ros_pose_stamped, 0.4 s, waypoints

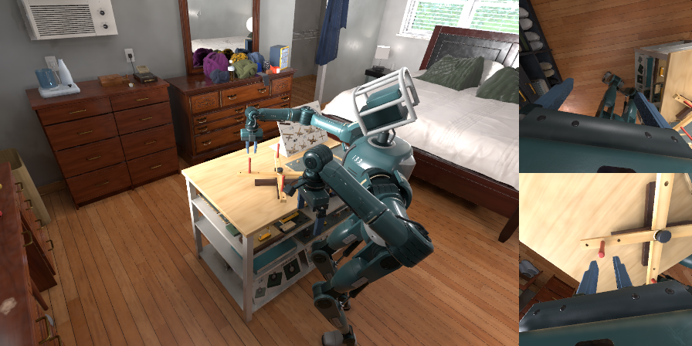R 577 -297 220, 0 0 -100, -97 -23 0, 27. L 309 382 387, 0 0 -100, 39 -92 0, 110. Base. Camera 396 1053 978, 8 -83 -55, -99 -12 3
right_pose: {position: {x: 0.5769, y: -0.2970, z: 0.2199}, orientation: {x: -0.785, y: 0.620, z: -0.002, w: 0.002}}
right_gripper: {position: 0.0274}
left_pose: {position: {x: 0.3094, y: 0.3817, z: 0.3868}, orientation: {x: 0.980, y: 0.199, z: -0.001, w: 0.001}}
left_gripper: {position: 0.1100}
base: {forward: 0.0000, left: 0.0000, turn_left: 0.000}

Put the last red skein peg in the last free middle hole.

right_pose: {position: {x: 0.5433, y: -0.2792, z: 0.2694}, orientation: {x: -0.785, y: 0.620, z: -0.001, w: 0.001}}
left_pose: {position: {x: 0.3093, y: 0.3816, z: 0.3870}, orientation: {x: 0.980, y: 0.199, z: -0.001, w: 0.001}}
